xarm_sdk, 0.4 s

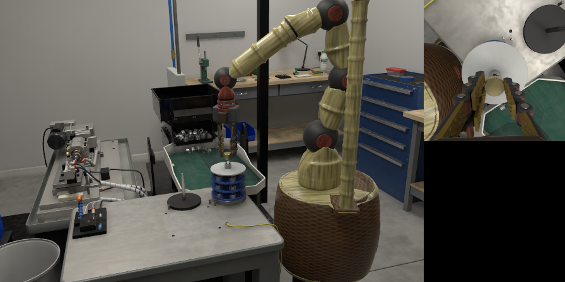R 376 17 195, 0 0 -100, 96 -28 0, 30. Base. Camera 275 1406 690, 11 -95 -31, -99 -10 -4
arm.set_servo_cartesian([375.7, 16.7, 194.8, 179.9, 0.0, 73.7])
arm.set_gripper_position(192)
base.move(0.0, 0.0, 0.0)

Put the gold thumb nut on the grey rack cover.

arm.set_servo_cartesian([376.2, 16.1, 186.9, 180.0, 0.0, 73.6])
arm.set_gripper_position(0)
base.move(0.1, 0.2, 0.0)
